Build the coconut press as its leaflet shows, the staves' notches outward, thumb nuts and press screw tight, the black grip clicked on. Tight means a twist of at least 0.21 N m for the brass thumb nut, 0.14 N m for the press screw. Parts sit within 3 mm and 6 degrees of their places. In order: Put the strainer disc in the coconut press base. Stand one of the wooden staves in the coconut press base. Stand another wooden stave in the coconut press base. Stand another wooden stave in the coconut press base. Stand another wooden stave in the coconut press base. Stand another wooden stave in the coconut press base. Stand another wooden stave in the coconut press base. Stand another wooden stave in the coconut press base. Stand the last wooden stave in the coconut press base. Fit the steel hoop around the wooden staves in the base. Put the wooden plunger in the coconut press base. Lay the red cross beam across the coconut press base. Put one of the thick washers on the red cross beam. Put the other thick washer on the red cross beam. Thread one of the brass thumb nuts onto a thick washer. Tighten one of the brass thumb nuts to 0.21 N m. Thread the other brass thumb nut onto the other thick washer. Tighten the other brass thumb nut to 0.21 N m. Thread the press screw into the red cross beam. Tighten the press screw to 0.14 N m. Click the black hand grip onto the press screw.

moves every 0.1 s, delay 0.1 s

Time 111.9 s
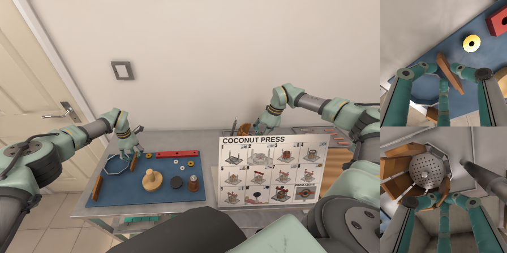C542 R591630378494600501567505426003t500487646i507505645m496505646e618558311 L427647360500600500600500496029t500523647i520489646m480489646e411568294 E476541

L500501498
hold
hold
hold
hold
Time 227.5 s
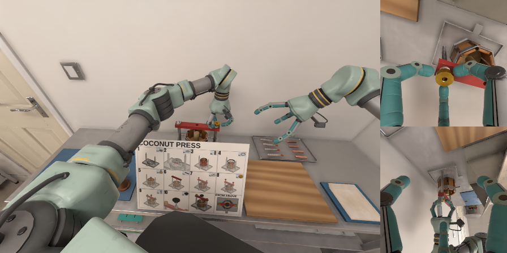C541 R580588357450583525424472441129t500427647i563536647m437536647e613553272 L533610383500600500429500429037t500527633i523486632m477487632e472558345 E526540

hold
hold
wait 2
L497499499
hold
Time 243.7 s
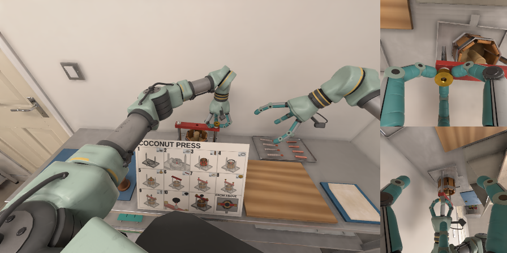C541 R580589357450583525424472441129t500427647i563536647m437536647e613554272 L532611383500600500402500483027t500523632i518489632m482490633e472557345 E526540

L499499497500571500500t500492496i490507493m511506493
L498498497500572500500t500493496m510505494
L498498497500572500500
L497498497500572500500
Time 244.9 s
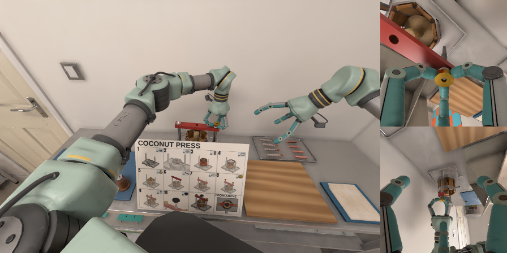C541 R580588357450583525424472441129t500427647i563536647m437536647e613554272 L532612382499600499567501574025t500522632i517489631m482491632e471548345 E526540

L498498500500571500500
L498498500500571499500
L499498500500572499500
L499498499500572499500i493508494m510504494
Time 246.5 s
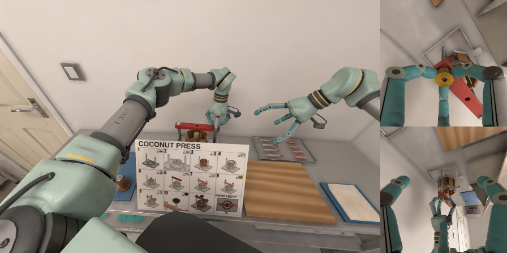C541 R580589357450583525424472441129t500427647i563536647m437536647e613554272 L532612383500600500475500403025t500522632i517489631m483491632e473543344 E526540

L499498498500498500500t500495497i494506496m506503496
L499498498500495500500t500498499i498502499m502501499
L500498497500483500500t500501500i501500500m499500500
L500498497501469500500t500502500i502499500m498499500
L499498497501452500500t500503500i502498500m498499500
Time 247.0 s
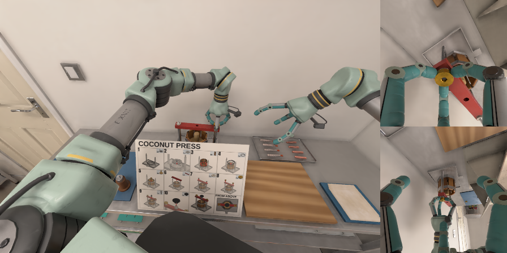C541 R580589357450583525424472441129t500427647i563536647m437536647e613554272 L532612383500600500487500401028t500524632i519489632m482490632e473544344 E526540

L499498498500439500500t500503500i502498500m498499500
L498499498500431499500t500502500
L498499498500429500500
L498499498501428500500m499499500
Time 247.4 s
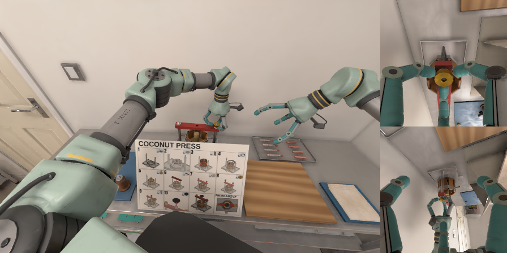C541 R580589357450583525424472441129t500427647i563536647m437536647e613554272 L532612383500600500555500417034t500527632i521487632m479488633e472544345 E526540

L498498498500428500500i501500500m498499500
L498499498500428500500i502500500
L498499498500428500500
L499499497500428500500
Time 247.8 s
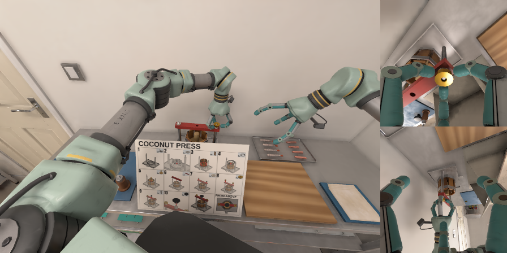C541 R580589357450583525424472441129t500427647i563536647m437536647e613554272 L532612382499600500599501488036t500527632i522487632m478487633e472546345 E526540

L500498497500428500500
L500498497500428500500e506509500
L500498498500429500500
L499499499500429500500
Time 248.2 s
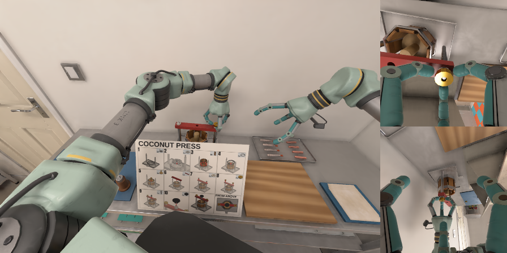C541 R580589357450583525424472441129t500427647i563536647m437536647e613554272 L532612382500600499573501568036t500527632i523487632m478487633e472548345 E526540

L499499499500428500500
L499498499500428500500
L499498498500428501500
L499499498500428501500
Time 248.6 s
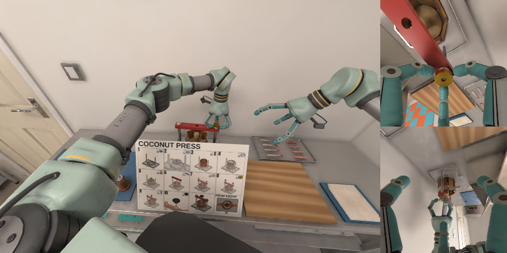C541 R580589357450583525424472441129t500427647i563536647m437536647e613554272 L532612382500600499496501600036t500527632i523487632m478487633e471550345 E526540

L500499498500428500500e507513500
L499499499500428500500
L499499499500429500500
L499499499500429500500
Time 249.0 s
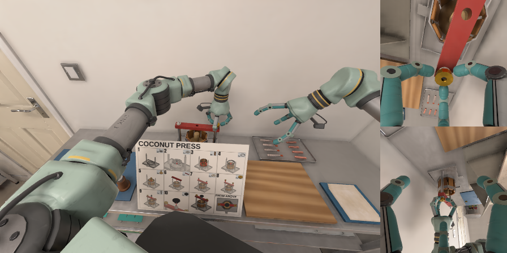C541 R580589357450583525424472441129t500427647i563536647m437536647e613554272 L532612382500600499421501562036t500527632i523487632m478487633e471553345 E526540

L499499499500428500500
L499499498500428500500
L498499498500429500500
L499498498500437500500
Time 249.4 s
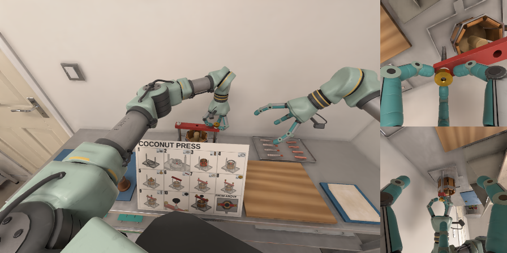C541 R580589357450583525424472441129t500427647i563536647m437536647e613554272 L532612383501600500402501480036t500527632i523487632m478487633e471556345 E526540

L499498499500447500500
L499499498500467500500
L499499498500484500500
hold
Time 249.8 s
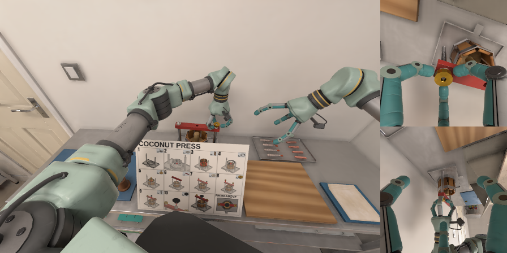C541 R580589357450583525424472441129t500427647i563536647m437536647e613554272 L532612383501600500429500429036t500527632i523487632m478487633e471558345 E526540

hold
hold
L499499499500501500500t500494500i496502500m504502500
L499499499500504500500
L499499498501516500500m504502500
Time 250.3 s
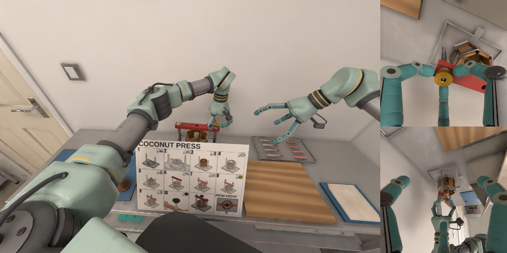C541 R580589357450583525424472441129t500427647i563536647m437536647e613554272 L532612383501600500429500429032t500524632i521488632m479488633e471558345 E526540

L499498498501530500500t500502500i496502500m504502500
L499498498501548500500t500499499i497502498m504502498
L500499498500559501500t500494496i491506494m510506493
L500499497500567501500t500489493i486509489m515508488
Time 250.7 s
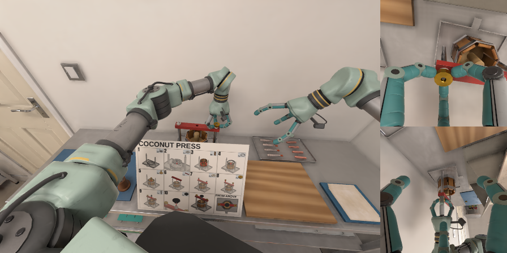C541 R580589357450583525424472441129t500427647i563536647m437536647e613554272 L532612383500600500404500471026t500522631i518489632m482491632e471556345 E526540

L499498497500569500500t500489494i485510489m516508488
L499498497500570500500t500489494i485509489m517508488
L498498497500570500500i485509490m516508489
L498497497500570500500
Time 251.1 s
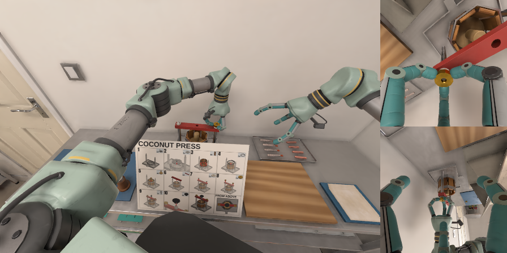C541 R580589356450583525424472441129t500427647i563536647m437536647e613554272 L532613382500600500414500551024t500521631i517489631m483491631e471552345 E526540

L498497498500570500500
L498497498500569500500
L498498498500569500500
L498498498500570499500
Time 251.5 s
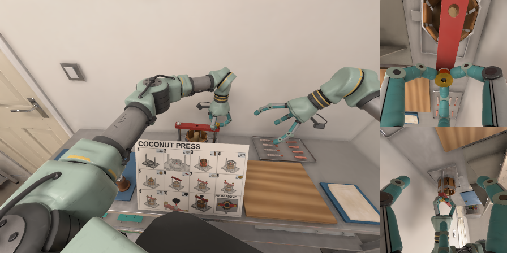C541 R579589356450583525424472441129t500427647i563536647m437536647e613554272 L532613382500600500470500596024t500521631i516489631m482491631e471550345 E526540

L498498498500570499500
L498498498500570500500e507501499
L498498498500570500500
L498498498500570500500
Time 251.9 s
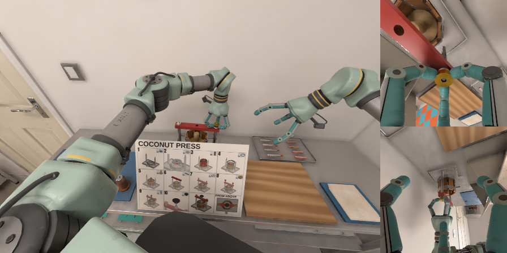C541 R580589357450583525424472441129t500427647i563536647m437536647e613554272 L532613382500600500560500580024t500521631i516489631m482491631e471548345 E526540

L498498499500570500500
L498498499500570500500
L498497499500568500500m517507489
L498498499500561500500
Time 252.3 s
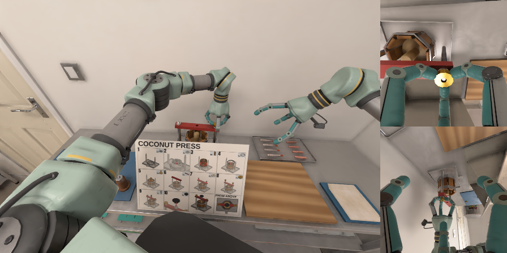C541 R580589357450583525424472441129t500427647i563536647m437536647e613554272 L532612382499600500598501519024t500521631i516489631m482491631e472546345 E526540

L498498499500553500500
L498498499500545500500
L498498499500539499500
L497498499500536499500
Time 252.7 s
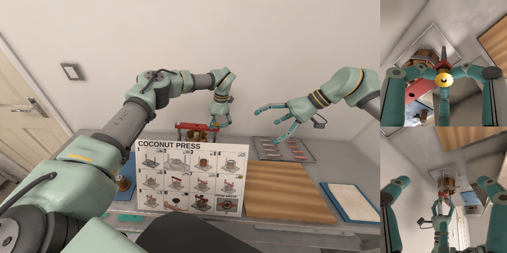C541 R580589357450583525424472441129t500427647i563536647m437536647e613554272 L532613382499600500590501457024t500521631i516488631m482492631e472545344 E526540

L497498499500535500500t500489493i487511490m518505489
L497498499500535500500
L497498499500533500500
L498497500500527500500i489514490m518502490
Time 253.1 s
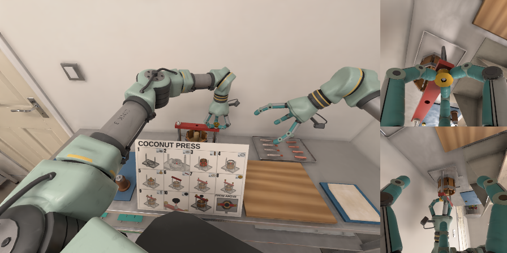C541 R580589357450583525424472441129t500427647i563536647m437536647e613554272 L532613382500600500565500424024t500521631i515486631m482495631e472544345 E526540

L499497500501520500500
L499497500501514500500i490517489m518499490
L499497500500512500500
L499498500500512500500
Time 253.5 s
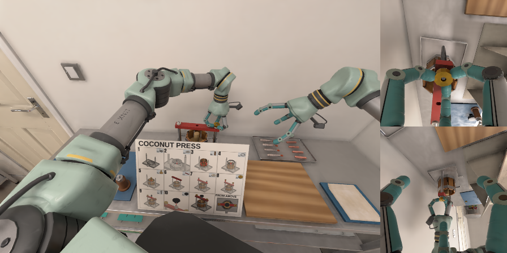C541 R580589357450583525424472441129t500427647i563536647m437536647e613554272 L532612383500600500545500411023t500521631i514486631m483493631e472544345 E526540

L499498499500512500500i491518489m515503491
L499498499501512500500
L499499498500496500500
hold
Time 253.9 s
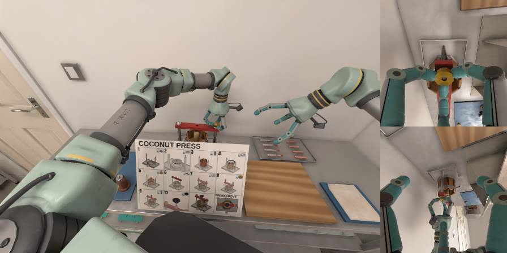C541 R580589357450583525424472441129t500427647i563536647m437536647e613554272 L532612383499600500534500406023t500522631i514486631m485491630e472544344 E526540

Lt500487492i492518490m514503492
hold
hold
L500498498t500493496i493507495m507502496
Lt500500501i499500500m500501500
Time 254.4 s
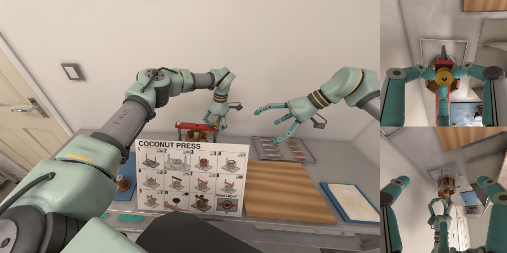C541 R580589357450583525424472441129t500427647i563536647m437536647e613554272 L532613383500600500542500409023t500522631i515487631m486490630e472544344 E526540

Lt500502500i501500500m499499500
L500498499t500503500i503500500m498499500
Lt500504499i503500499m498498499
Lt500507501i508498500m492495500
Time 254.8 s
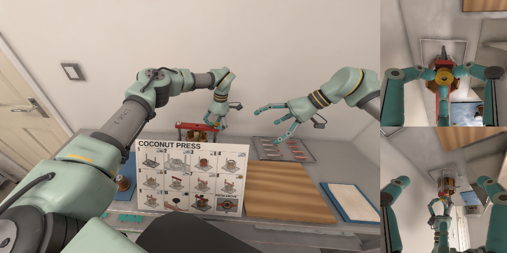C541 R580589357450583525424472441129t500427647i563536647m437536647e613554272 L532612383500600500541500409029t500525632i517486631m483489631e473544344 E526540

Lt500504501i508498501m491495501
Li506499502
Li503500501m497499501
L498498498m499500501
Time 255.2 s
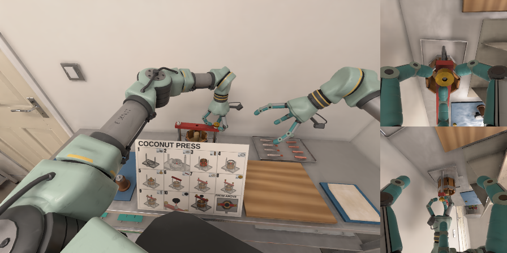C541 R580589357450583525424472441129t500427647i563536647m437536647e613554272 L532612383499600500541500409043t500530632i525484632m475485632e473544344 E526540

L498490497500499500500i501501500
L498476497500497500500
L488465497500490500500
L470462496500481500500
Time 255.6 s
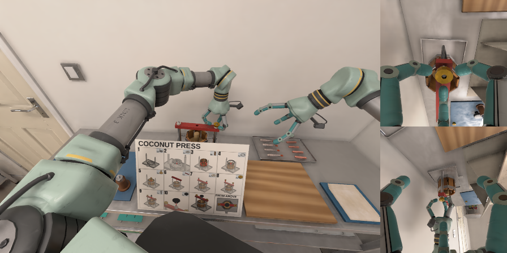C541 R580589357450583525424472441129t500427647i563536647m437536647e613554272 L532608383499600500543500410044t500530633i526485633m474485633e472540344 E526540

L450471496500474500500
L435488496500470500500
L426504496500469500500
L422515496500468500500
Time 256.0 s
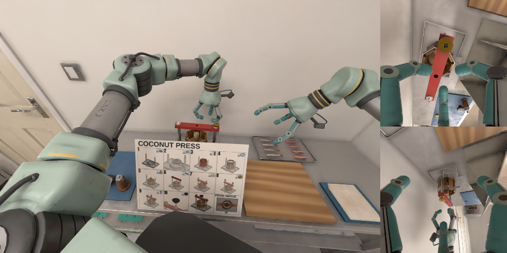C540 R580589357450583525424472441129t500427647i563536647m437536647e613554272 L515600382500600500568500427044t500530633i526485633m474485633e450535346 E526540

L423517496500468500500
L425516496500468500500
L426514496500468500500
L426513496500468500500
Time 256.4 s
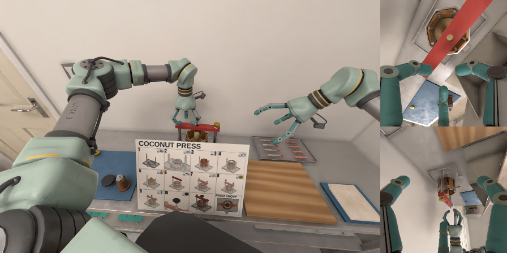C541 R580589357450583525424472441129t500427647i563536647m437536647e613554272 L488606381500600500591500458044t500530633i526485633m474485633e426539342 E526540

L426512495499468500500
L426512493500469501500
L426513493500469501500
L426515494500469501500
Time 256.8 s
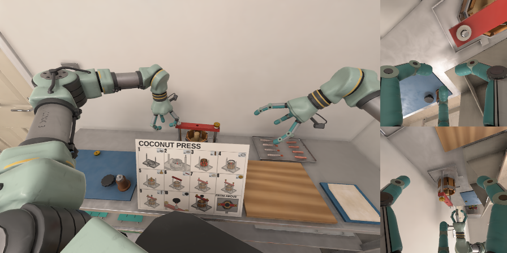C541 R580589357450583525424472441129t500427647i563536647m437536647e614554272 L462611380500600500600500495044t500530633i526485633m474485633e405544334 E526540

L427515495500468500500
L427514495500468500500
L427513495500468500500
L426514495500469500500
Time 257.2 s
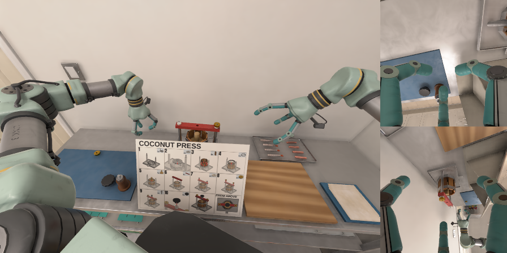C541 R580589357450583525424472441129t500427647i563536647m437536647e614554272 L437616379500600500594500533044t500530633i526485633m474485633e390549323 E526540

L426514495500469501500
L427513496500469501500
L427512496500468501500
L427511496500468500500
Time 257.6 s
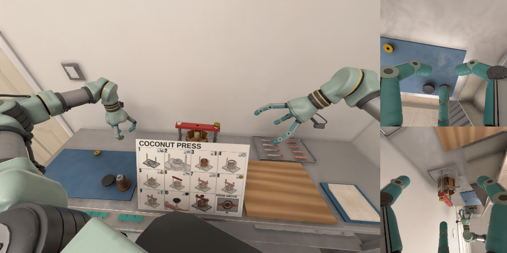C540 R580589357450583525424472441129t500427647i563536647m437536647e614554273 L411622379500600500575500566044t500530633i526485633m474485633e381553314 E526540

L426512495500468500500
L426513494500469501500
L431521494501469501500
L441533494501470501500
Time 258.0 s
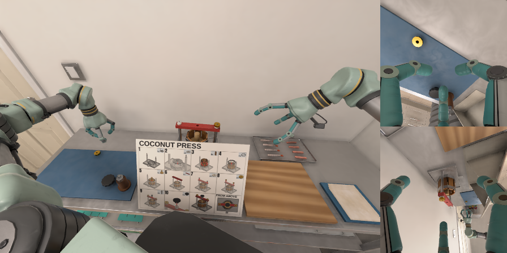C540 R580589357450583525424472441129t500427647i563536647m437536647e614554273 L385627378500600499545501589044t500530633i526485633m474485633e376556308 E526540

L458541496501474501500
L476543498500481501500
L491533500500488501500
L498519499
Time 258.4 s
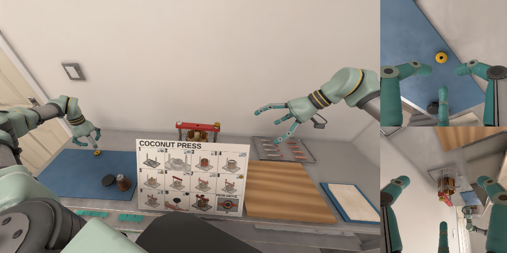C540 R580589357450583525424472441129t500427647i563536647m437536647e614554273 L371641377500600499517501599044t500530633i526485633m474485633e379559311 E526540

L501505499501498500500
L501499498
hold
hold
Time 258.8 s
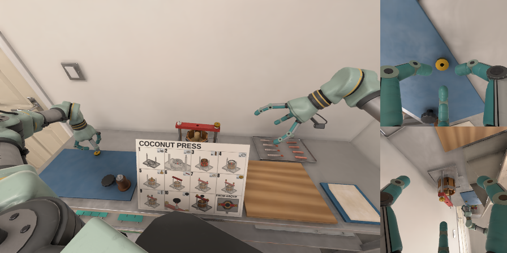C541 R580589357450583525424472441129t500427647i563536647m437536647e614554272 L370644377500600500513500599044t500530633i526485633m474485633e379559312 E526540

L500508497
L499518497
L499524496
L499524497
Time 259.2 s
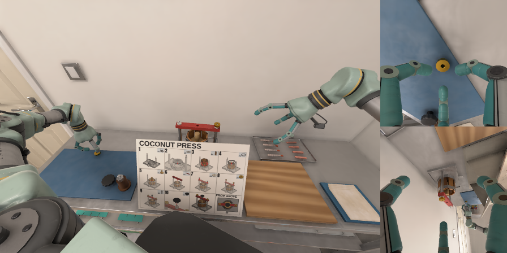C540 R580589357450583525424472441129t500427647i563536647m437536647e614554273 L370649377500600500513500599044t500530633i526485633m474485633e380561313 E526540

L499521497
L500517498e511506512
L500510498e509504510
Le506502507
